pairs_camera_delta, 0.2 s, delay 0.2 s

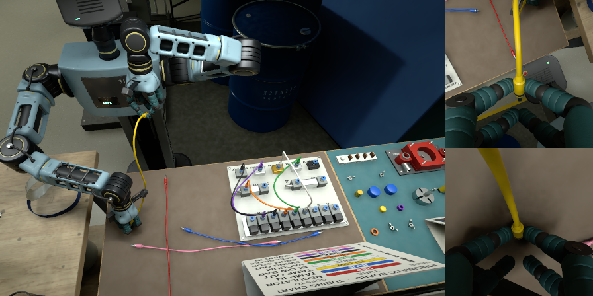R -326 263 899, -13 68 72, 75 55 -38, 9, tips 18 -14 131, 19 12 131, -19 12 131, -19 -12 131. L -220 -112 776, -7 69 72, -96 -24 14, 6, tips 19 12 130, 19 -11 131, -19 -6 130, -19 5 130. Base. Camera 1786, 3 -57 -82

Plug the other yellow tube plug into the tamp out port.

R: position x=+0 y=+0 z=+0 grip=-1 thumb thumb_x=+0 thumb_y=+0 thumb_z=+0 index index_x=+0 index_y=-2 index_z=+0 middle middle_x=+0 middle_y=-6 middle_z=+0 ring ring_x=+0 ring_y=+6 ring_z=+0 | L: position x=+0 y=+0 z=+0 grip=-6 thumb thumb_x=+0 thumb_y=-10 thumb_z=-4 index index_x=+0 index_y=+17 index_z=-8 middle middle_x=+0 middle_y=+14 middle_z=-7 ring ring_x=+0 ring_y=-14 ring_z=-7 | base forward=+0 left=+0 turn_left=+0.0
